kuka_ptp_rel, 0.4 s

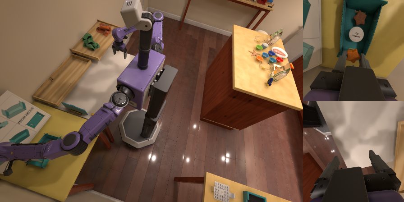R joints 131 69 49 132 -53 -95 -7, 383 -249 973, 0 0 -100, 100 5 0, 94. L joints 109 85 55 61 -53 -92 -76, 404 701 892, 0 0 -100, -98 -21 0, 41. Torso joints 756. Base. Camera -180 543 1865, 11 -49 -86, -89 -43 13

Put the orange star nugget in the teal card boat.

R: PTP_REL {A1 -0.04, A2 -0.09, A3 0.02, A4 -0.07, A5 0.02, A6 0.04, A7 -0.01}
L: PTP_REL {A1 -5.97, A2 -3.22, A3 -3.34, A4 -2.80, A5 2.73, A6 9.14, A7 -4.98}
L: GRIP(33.4)
